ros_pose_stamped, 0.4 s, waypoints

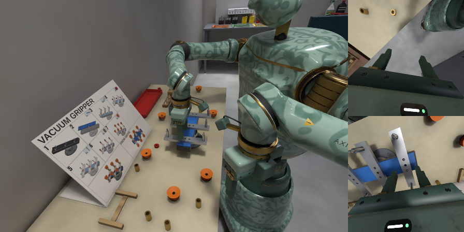R 448 44 118, 1 0 -100, 46 89 1, 48. L 361 357 182, 0 -1 -100, -98 -22 0, 74. Base. Camera 545 597 566, -10 -83 -55, -98 17 -7
right_pose: {position: {x: 0.4476, y: 0.0443, z: 0.1182}, orientation: {x: 0.238, y: 0.971, z: 0.003, w: 0.003}}
right_gripper: {position: 0.0482}
left_pose: {position: {x: 0.3614, y: 0.3565, z: 0.1820}, orientation: {x: 0.779, y: -0.626, z: 0.003, w: 0.002}}
left_gripper: {position: 0.0744}
base: {forward: 0.0000, left: 0.0000, turn_left: 0.000}

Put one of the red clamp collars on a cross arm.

right_pose: {position: {x: 0.5160, y: 0.0038, z: 0.1627}, orientation: {x: 0.348, y: 0.937, z: -0.001, w: 0.005}}
left_pose: {position: {x: 0.3615, y: 0.3562, z: 0.1822}, orientation: {x: 0.780, y: -0.626, z: 0.003, w: 0.002}}
base: {forward: 0.0001, left: -0.0001, turn_left: 0.000}
